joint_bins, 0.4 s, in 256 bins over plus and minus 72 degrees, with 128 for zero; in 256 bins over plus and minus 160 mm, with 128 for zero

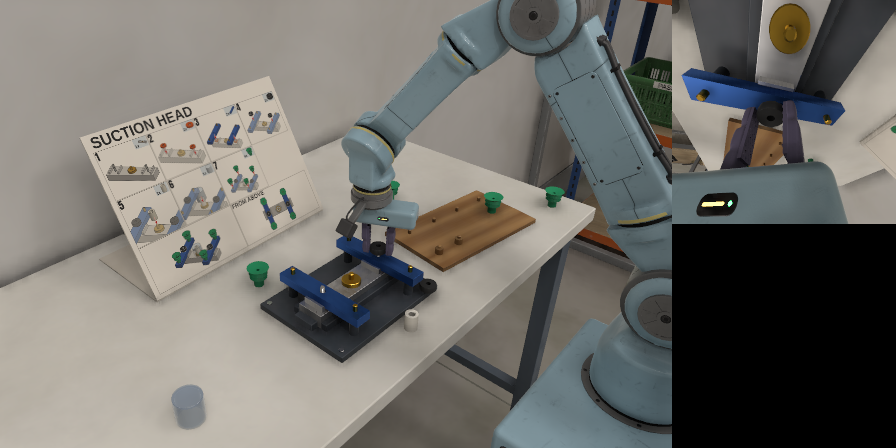R joints -7 30 3 112 -14 44 64, 517 75 939, 0 0 -100, 89 45 0, 29. Torso joints 518. Base. Camera -39 772 1535, 57 -63 -53, -74 -67 0

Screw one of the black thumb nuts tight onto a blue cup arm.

111 129 102 128 148 129 195 67 128 128 128 128
